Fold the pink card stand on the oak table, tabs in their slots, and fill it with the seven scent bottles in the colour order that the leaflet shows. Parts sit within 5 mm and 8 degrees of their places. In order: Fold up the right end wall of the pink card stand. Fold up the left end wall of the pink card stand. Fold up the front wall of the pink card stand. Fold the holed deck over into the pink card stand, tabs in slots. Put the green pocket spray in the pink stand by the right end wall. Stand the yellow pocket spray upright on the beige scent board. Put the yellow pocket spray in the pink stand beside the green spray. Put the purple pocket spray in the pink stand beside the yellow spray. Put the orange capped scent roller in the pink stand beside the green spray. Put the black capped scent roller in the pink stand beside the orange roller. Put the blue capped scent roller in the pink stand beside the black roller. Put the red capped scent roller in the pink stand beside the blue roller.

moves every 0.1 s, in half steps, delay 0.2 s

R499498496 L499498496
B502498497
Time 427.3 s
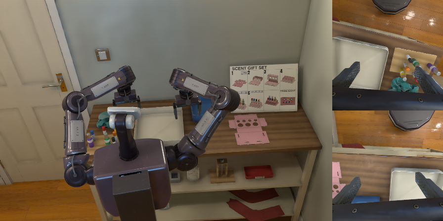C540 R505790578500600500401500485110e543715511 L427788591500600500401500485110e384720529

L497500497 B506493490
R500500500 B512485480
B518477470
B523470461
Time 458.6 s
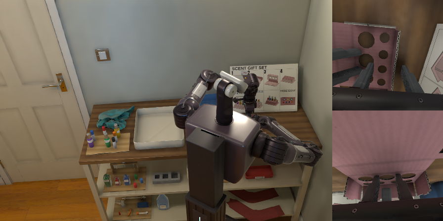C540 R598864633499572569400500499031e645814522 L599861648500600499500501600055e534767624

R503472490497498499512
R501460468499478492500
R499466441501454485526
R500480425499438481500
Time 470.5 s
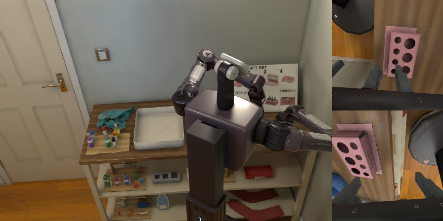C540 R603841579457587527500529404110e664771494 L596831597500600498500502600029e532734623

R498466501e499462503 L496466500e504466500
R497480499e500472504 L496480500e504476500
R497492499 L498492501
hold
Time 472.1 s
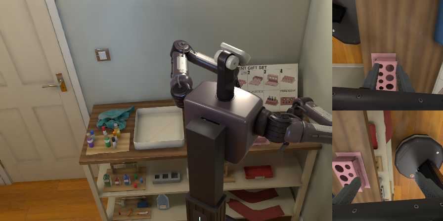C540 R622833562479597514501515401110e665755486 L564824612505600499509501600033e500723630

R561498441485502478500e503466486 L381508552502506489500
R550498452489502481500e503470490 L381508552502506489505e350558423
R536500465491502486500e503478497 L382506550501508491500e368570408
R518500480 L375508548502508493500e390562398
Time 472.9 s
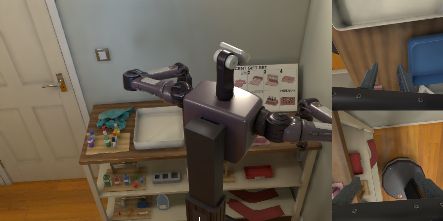C540 R640833546500600501500501400110e666745480 L511827634520598499521497598038e438743599

Re501502502 L363504510503508503500e471474434
L365504498503510508500e477456444
Re501498504 L368502489503510509500e486454450
L372500481502508512505e489454453
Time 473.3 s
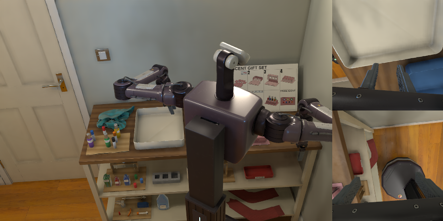C540 R640833546500600501500501400110e666745480 L481829637519598499527496596036e429743580

Re500506500 L368500472503508514500
L372500464502510512500e496468448
L375500456500510513500e497468452
L378500451500508513500e500474453
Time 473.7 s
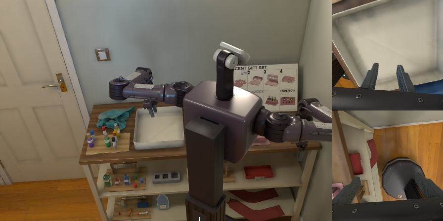C540 R640833546500600501500501400110e666745480 L452829632511599500534496594036e426734568

L381502448502508510497e502478452
L378500447501508508500e503478461
L377496449501508508500e504478471
L374498448500510506500e504484482
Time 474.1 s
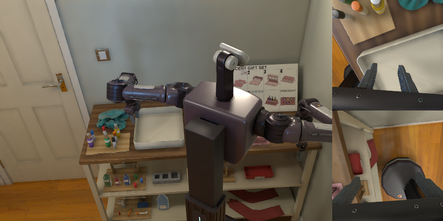C540 R640833546500600500500500400110e666746480 L425829622503600500541499591041e426728557

L375500450501508502500e502492493
L384508457502508499500e499498509
L398516465501508502500e498508522
L423522481
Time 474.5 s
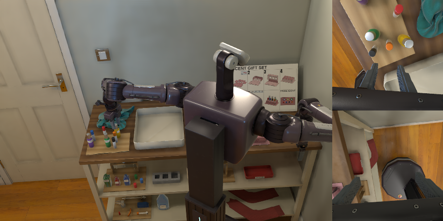C540 R640833546500600501500501400110e666745480 L397830611501600500546500589038e426724553

L451526495
L478516499
hold
L501498497
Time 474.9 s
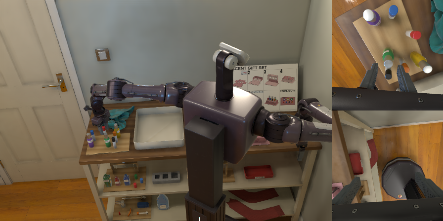C540 R640833546500600500500500400110e666745480 L382835608500600500549500587038e426727559

hold
hold
hold
L502498499
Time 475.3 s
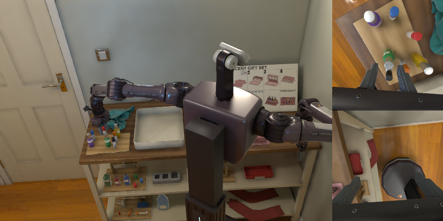C540 R640833546500600501500501400110e666745480 L382835608500600500549500587038e426728559

R501500497 L504498499
hold
hold
hold
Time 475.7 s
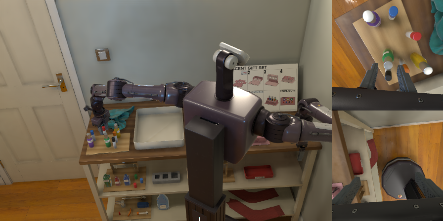C540 R640833546500600500500500400110e666745480 L382835608500600500549500587038e426727559

R501500497 L503510497
L505522496500502500496
L504530499
L499534498500500500492
L499530498
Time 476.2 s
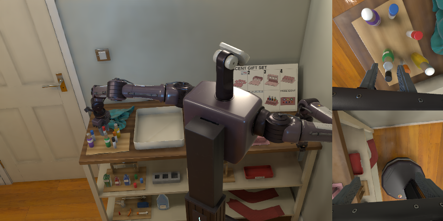C540 R640833546500600500500500400110e666745480 L383838608500600500549500587038e426729560

L500520496
L501510497
hold
hold
